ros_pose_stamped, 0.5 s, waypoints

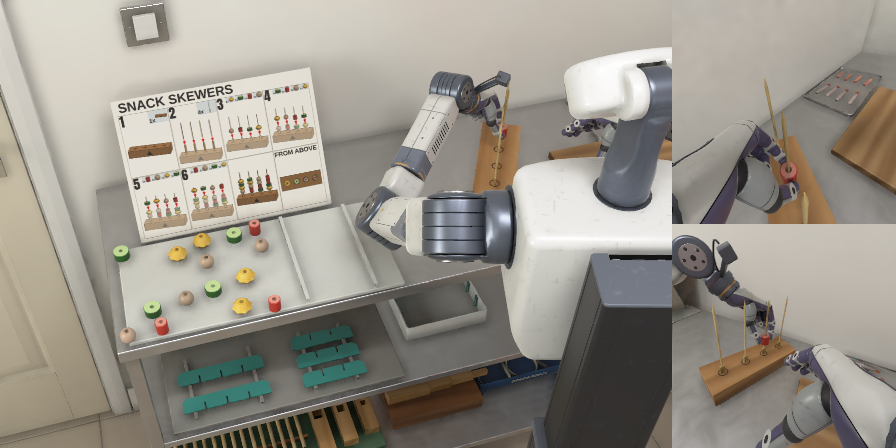R 535 -93 153, -3 48 -88, 94 32 14, 96, tips 15 -12 123, 21 106 124, 4 106 125, -13 107 122, -28 104 102. L 669 53 107, -9 -50 -86, -98 19 0, 11, tips 15 -27 124, 15 -62 125, 7 -44 64, -10 -42 58, -22 -41 52. Base. Camera -840 372 1261, 72 3 -69, 2 -100 -1
right_pose: {position: {x: 0.5355, y: -0.0931, z: 0.1526}, orientation: {x: -0.549, y: -0.798, z: -0.195, w: 0.156}}
right_gripper: {position: 0.0960}
right_thumb: {thumb_x: 0.0150, thumb_y: -0.0120, thumb_z: 0.1231}
right_index: {index_x: 0.0211, index_y: 0.1057, index_z: 0.1242}
right_middle: {middle_x: 0.0040, middle_y: 0.1062, middle_z: 0.1253}
right_ring: {ring_x: -0.0125, ring_y: 0.1067, ring_z: 0.1216}
right_little: {little_x: -0.0281, little_y: 0.1044, little_z: 0.1022}
left_pose: {position: {x: 0.6691, y: 0.0532, z: 0.1072}, orientation: {x: 0.613, y: -0.746, z: 0.167, w: 0.201}}
left_gripper: {position: 0.0113}
left_thumb: {thumb_x: 0.0152, thumb_y: -0.0268, thumb_z: 0.1244}
left_index: {index_x: 0.0154, index_y: -0.0617, index_z: 0.1250}
left_middle: {middle_x: 0.0065, middle_y: -0.0445, middle_z: 0.0644}
left_ring: {ring_x: -0.0096, ring_y: -0.0418, ring_z: 0.0579}
left_little: {little_x: -0.0215, little_y: -0.0410, little_z: 0.0523}
base: {forward: 0.0000, left: 0.0000, turn_left: 0.000}

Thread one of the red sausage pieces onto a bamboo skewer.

right_pose: {position: {x: 0.5353, y: -0.0928, z: 0.1529}, orientation: {x: -0.549, y: -0.798, z: -0.195, w: 0.156}}
left_pose: {position: {x: 0.6684, y: 0.0537, z: 0.0905}, orientation: {x: 0.613, y: -0.745, z: 0.167, w: 0.200}}
left_gripper: {position: 0.0000}
left_thumb: {thumb_x: 0.0152, thumb_y: -0.0358, thumb_z: 0.1224}
left_index: {index_x: 0.0167, index_y: -0.0544, index_z: 0.1230}
left_middle: {middle_x: 0.0065, middle_y: -0.0445, middle_z: 0.0646}
left_ring: {ring_x: -0.0097, ring_y: -0.0419, ring_z: 0.0577}
left_little: {little_x: -0.0211, little_y: -0.0406, little_z: 0.0525}
base: {forward: -0.0001, left: -0.0002, turn_left: 0.000}
